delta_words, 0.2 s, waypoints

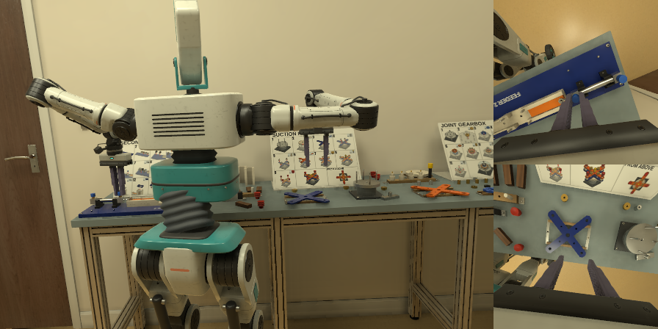R 266 266 1397, 0 100 0, 100 0 -1, 60. L -560 358 1457, 0 100 0, -96 0 28, 18. Base. Camera 434, -1 18 98, 100 5 0

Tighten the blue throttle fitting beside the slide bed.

R right 0 cw 1 L right 0 cw 25 close 5 B500500500
